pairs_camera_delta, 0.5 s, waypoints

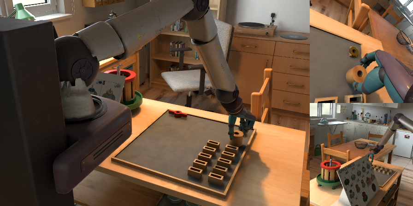R 313 117 1184, -1 91 42, 78 -25 57, 43, tips 15 17 125, 24 74 125, 6 74 125, -10 40 60, -21 40 54. Base. Camera 651, 1 -91 -41

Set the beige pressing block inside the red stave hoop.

position x=+0 y=-48 z=-21 rotation rx=-0.2 ry=-0.3 rz=-0.2 grip=-15 thumb thumb_x=+1 thumb_y=+7 thumb_z=-1 index index_x=+0 index_y=-2 index_z=+0 middle middle_x=+0 middle_y=-3 middle_z=-1 ring ring_x=+0 ring_y=+1 ring_z=-1 little little_x=+0 little_y=+0 little_z=+0 | base forward=+0 left=+0 turn_left=+0.0
